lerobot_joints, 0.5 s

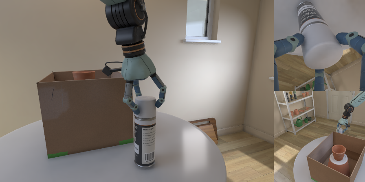R joints 7 21 100 -3 33 13, 542 -83 199, 27 -8 -96, 91 -30 29, 58, tips 0 -36 146, 33 19 146, -32 18 146. Torso joints 230. Camera 106 -259 337, 89 41 -21, 42 -91 0
{"j1.pos": 7.4, "j2.pos": 21.1, "j3.pos": 99.7, "j4.pos": -2.7, "j5.pos": 33.2, "j6.pos": 13.4, "grip.pos": 41, "thumb_x.pos": 0.0, "thumb_y.pos": -36.0, "thumb_z.pos": 146.2, "index_x.pos": 33.3, "index_y.pos": 19.1, "index_z.pos": 146.1, "middle_x.pos": -31.7, "middle_y.pos": 18.2, "middle_z.pos": 145.9, "t1.pos": 230.0}

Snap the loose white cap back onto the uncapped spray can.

{"j1.pos": 7.4, "j2.pos": 21.1, "j3.pos": 100.0, "j4.pos": -2.7, "j5.pos": 32.8, "j6.pos": 13.4, "grip.pos": 31, "thumb_x.pos": 0.0, "thumb_y.pos": -20.1, "thumb_z.pos": 141.2, "index_x.pos": 13.3, "index_y.pos": 8.1, "index_z.pos": 139.1, "middle_x.pos": -12.2, "middle_y.pos": 7.3, "middle_z.pos": 139.4, "t1.pos": 230.1}
